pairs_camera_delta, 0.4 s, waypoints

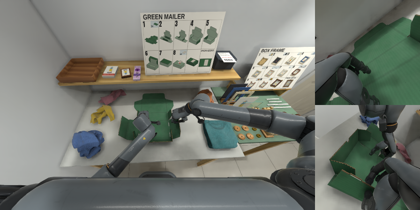R 131 111 683, 8 60 80, -99 -3 12, 0, tips 16 34 107, 24 48 107, 6 45 64, -14 43 57. L -78 116 755, 0 59 81, 13 80 -58, 38, tips 17 -11 125, 27 -87 128, 6 -44 72, -13 -41 64. Base. Head 0 53. Camera 714, 0 -60 -80

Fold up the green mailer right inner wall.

R: position x=+3 y=-21 z=-31 rotation rx=+0.1 ry=-0.3 rz=+3.4 grip=+2 thumb thumb_x=+0 thumb_y=-5 thumb_z=-1 index index_x=+0 index_y=+4 index_z=+0 middle middle_x=+0 middle_y=+0 middle_z=+0 ring ring_x=+0 ring_y=+0 ring_z=+0 | L: position x=-33 y=+20 z=-81 rotation rx=+2.4 ry=-3.8 rz=-3.5 grip=+5 thumb thumb_x=+0 thumb_y=+1 thumb_z=-10 index index_x=+0 index_y=-4 index_z=-3 middle middle_x=+0 middle_y=+0 middle_z=+3 ring ring_x=+0 ring_y=+1 ring_z=+3 | base forward=+0 left=+0 turn_left=+0.0
